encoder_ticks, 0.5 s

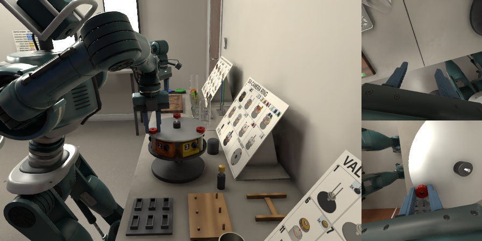R joints 119 22 -109 118 -68 72 -12, 337 -36 181, 0 1 -100, 98 18 0, 26. L joints 134 76 -125 124 -77 92 14, 349 330 197, 0 0 -100, -51 -86 0, 62. Torso joints 410. Base. Camera 424 -774 505, 1 93 -37, 100 -2 -2
3407,2293,813,3391,1271,2862,1913,26,3577,2917,631,3455,1172,3095,2207,62,410,0,0,2048

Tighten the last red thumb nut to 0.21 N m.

3495,2256,724,3389,1339,2784,2596,18,3577,2916,631,3455,1172,3094,2208,62,411,0,0,2048
